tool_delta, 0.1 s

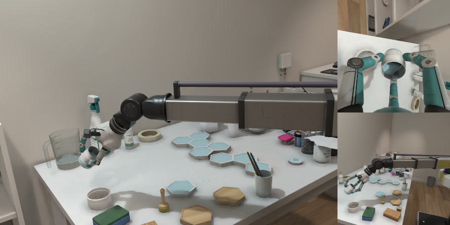R -286 448 1020, -68 69 24, -6 -37 93, 48, tips 0 -33 146, 27 15 146, -28 16 146. Camera 615, -2 30 95, 100 8 0

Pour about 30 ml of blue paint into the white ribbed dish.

R509497502500502501486t500509498i489494497m512493496
